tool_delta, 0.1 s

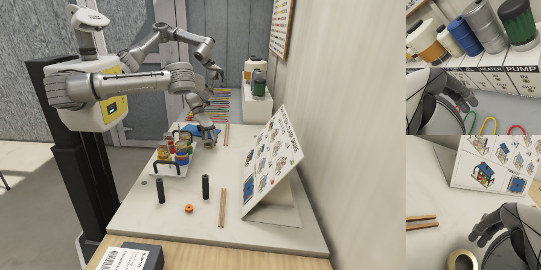R 17 546 998, 0 100 0, 54 0 -84, 65, tips 12 10 134, 26 92 135, 6 92 135, -11 44 71. L 84 352 1356, 0 100 0, -77 0 -64, 64, tips 12 -11 134, 25 -91 136, 7 -91 135, -11 -43 71. Base. Camera 583, -1 46 89, 100 2 0

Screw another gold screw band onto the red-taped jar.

R499501513500500500491t501506500i500495500m500495500r500500499 L519498456500500504505t500502500i500498500m500498500r500500499 B500500500
